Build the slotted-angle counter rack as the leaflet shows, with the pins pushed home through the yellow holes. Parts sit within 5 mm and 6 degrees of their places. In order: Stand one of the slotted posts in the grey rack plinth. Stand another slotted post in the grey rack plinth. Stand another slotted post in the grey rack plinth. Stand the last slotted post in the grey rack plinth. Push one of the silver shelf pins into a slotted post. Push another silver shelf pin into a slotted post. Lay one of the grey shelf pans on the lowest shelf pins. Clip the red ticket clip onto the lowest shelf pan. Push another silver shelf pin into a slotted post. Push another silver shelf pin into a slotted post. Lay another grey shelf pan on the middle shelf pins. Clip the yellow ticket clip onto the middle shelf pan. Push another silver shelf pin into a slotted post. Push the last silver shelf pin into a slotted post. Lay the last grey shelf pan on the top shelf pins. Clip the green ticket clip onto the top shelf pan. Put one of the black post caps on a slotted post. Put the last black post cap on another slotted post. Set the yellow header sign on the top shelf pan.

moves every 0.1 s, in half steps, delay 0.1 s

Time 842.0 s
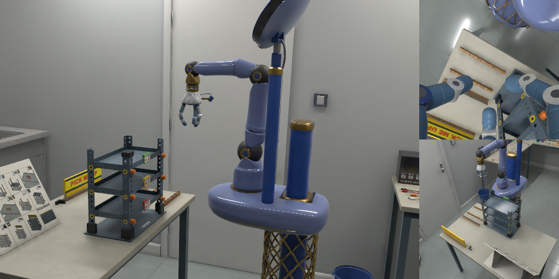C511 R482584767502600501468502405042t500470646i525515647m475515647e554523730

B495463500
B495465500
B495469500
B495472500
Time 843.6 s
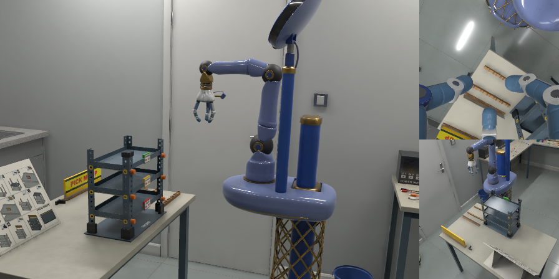C511 R496584798502600502477502403042t500470646i525515647m475515647e571523771

B506452562
B507448567
B507446568
B507447567
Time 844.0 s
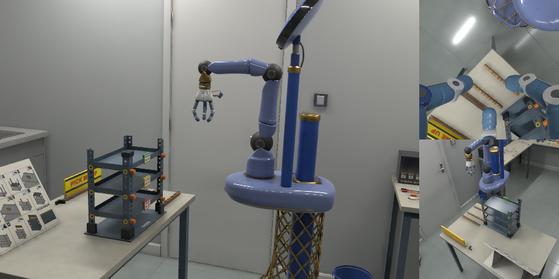C511 R493584804502600502496502400042t500470646i525515647m475515647e572523791

B507450564
B506455557
B504462548
B503472536
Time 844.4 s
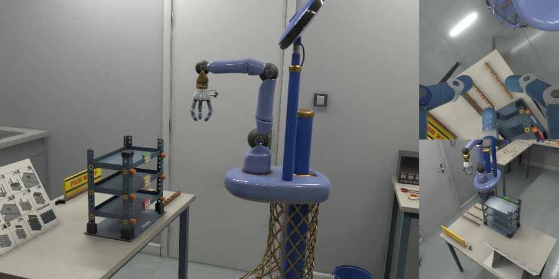C511 R489584809501600502514502401042t500470646i525515647m475515647e570523810

B502481525
B501491511
hold
hold
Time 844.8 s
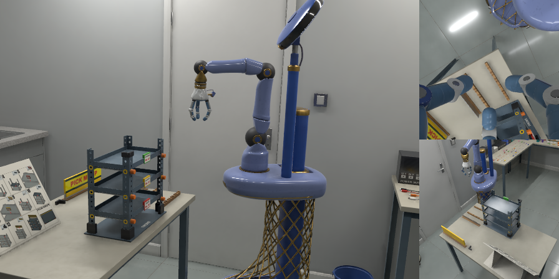C511 R488584810501600502520502402042t500470646i525515647m475515647e569523814

hold
hold
B500499501
B501495506
